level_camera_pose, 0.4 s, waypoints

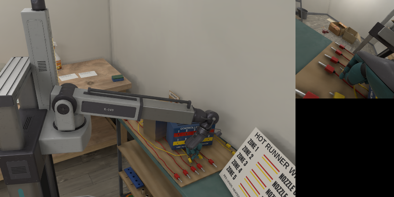R 252 998 1179, 7 99 -12, -90 0 -45, 0, tips 12 55 115, 21 32 111, 5 34 72, -8 29 64, -17 31 57. Base. Camera 1884, 1 48 88, 100 -1 0
R563750545507599488410500455000t500500500i500500500m500500500r500500500l500500500 B500500500

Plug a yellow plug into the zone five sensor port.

R562747546507599487410500456000t504485504i496524509m501500510r499500508l500501508
